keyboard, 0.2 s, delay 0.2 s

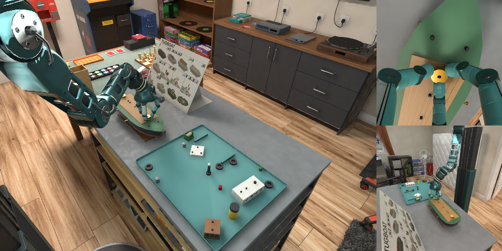R -189 650 883, -1 100 0, -89 -1 -46, 19, tips 0 -18 151, 16 9 151, -15 9 151. Base. Camera 1586, 0 63 78, 100 0 0

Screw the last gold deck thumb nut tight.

> r1 e22 x15 index 0 -1 -1
